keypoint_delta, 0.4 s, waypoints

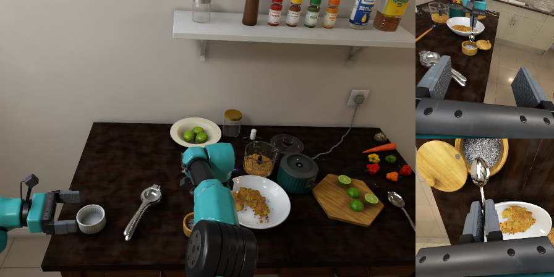R 77 820 734, 1 100 1, -30 0 95, 7. L -315 731 601, 97 10 20, 20 0 -98, 91. Camera 949, 4 61 79, 100 -6 0

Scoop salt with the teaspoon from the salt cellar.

R497507499502499508506499495 L500500500
